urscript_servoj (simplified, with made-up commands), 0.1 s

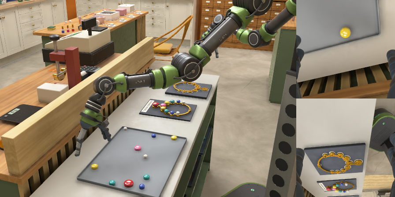R joints 9 37 66 36 -80 144, 700 -230 992, -14 22 -97, -84 -54 0, 126, tips 0 -75 146, 12 74 147, -12 74 147. L joints 72 42 48 -21 -56 -145, 261 886 936, 0 0 -100, -18 98 0, 126, tips 0 75 145, 12 -74 147, -12 -73 147. Torso joints 704. Base. Camera -712 1380 1608, 72 -57 -41, -62 -79 0
right: servoj([0.1634, 0.6436, 1.1544, 0.6273, -1.4025, 2.5196])
right: rq_move(0)
right: set_thumb([0.000, -0.075, 0.146])
right: set_index([0.012, 0.074, 0.147])
right: set_middle([-0.012, 0.074, 0.147])
left: servoj([1.2617, 0.7382, 0.8461, -0.3699, -0.9766, -2.5335])
left: rq_move(0)
left: set_thumb([0.000, 0.075, 0.145])
left: set_index([0.012, -0.074, 0.147])
left: set_middle([-0.012, -0.073, 0.147])
set_torso([0.704])
set_base([0.000, 0.000, 0.0000])

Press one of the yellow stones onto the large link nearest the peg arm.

right: servoj([0.1633, 0.6452, 1.1621, 0.6263, -1.4101, 2.5252])
left: servoj([1.2618, 0.7373, 0.8425, -0.3711, -0.9722, -2.5315])
left: set_middle([-0.012, -0.074, 0.146])
set_torso([0.701])
set_base([0.000, 0.000, -0.0002])
